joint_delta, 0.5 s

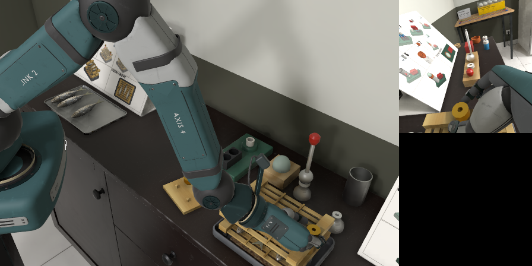R joints 17 43 119 -39 73, 648 -137 962, 71 39 -59, 39 -91 -13, 20, tips 15 23 124, 15 71 126, 7 44 64. Torso joints 708. Base. Camera 343 -625 1597, 12 79 -60, 99 -15 1

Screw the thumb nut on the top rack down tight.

R500480478594436503t500498501i500503500m499499509 B500500500
